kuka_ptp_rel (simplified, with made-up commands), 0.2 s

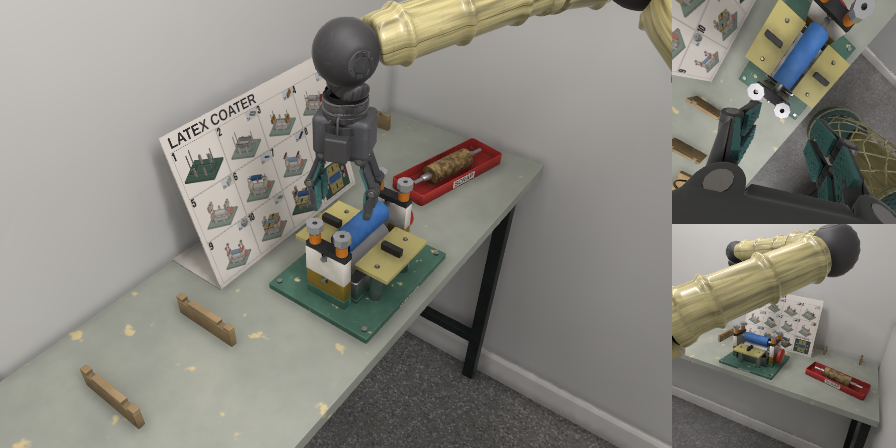R joints 128 53 58 109 -69 -83 134, 688 -282 250, 0 0 -100, -100 -8 0, 68. Torso joints 605. Base. Camera 432 397 792, 29 -72 -63, -93 -37 0

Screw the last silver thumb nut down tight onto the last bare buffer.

PTP_REL {A1 2.75, A2 1.36, A3 1.91, A4 1.95, A5 1.93, A6 -3.20, A7 -5.25}
GRIP(96.3)
